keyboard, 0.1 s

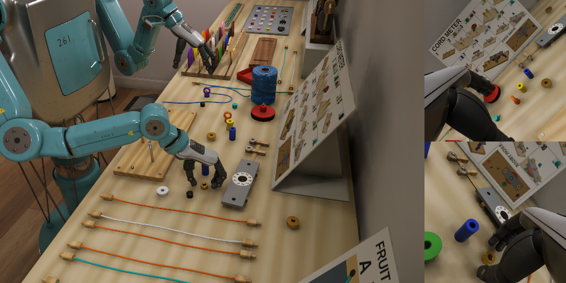R -28 625 677, 0 100 0, 100 0 -1, 36, tips 15 21 125, 21 72 126, 4 72 125. L -64 462 1020, 0 100 0, -95 0 31, 96, tips 15 12 123, 21 -106 124, 4 -106 125. Base. Camera 643, -1 59 81, 100 1 0

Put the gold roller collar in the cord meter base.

R> f1
